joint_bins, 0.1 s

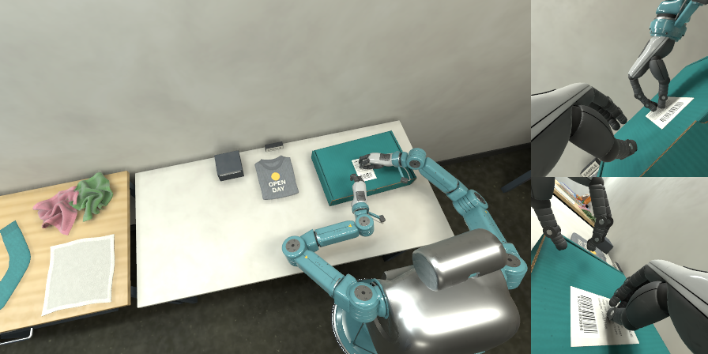R joints 75 21 -50 81 75 -52 -19, 650 3 91, 20 36 -91, 45 80 41, 2, tips 15 39 124, 21 57 125, 4 56 125. L joints 74 37 -75 132 -6 -84 75, 567 81 118, 64 -9 -76, -75 12 -65, 28, tips 15 -25 125, 21 -68 125, 4 -68 125. Torso joints 176. Base. Camera 110 503 1344, 43 -4 -90, -20 -98 -5

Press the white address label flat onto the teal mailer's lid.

129 128 128 129 128 127 130 18 128 128 128 128 128 128 128 128 128 126 130 128 128 126 130 129 76 128 128 128 128 128 128 128 128 128 128 128 128 128
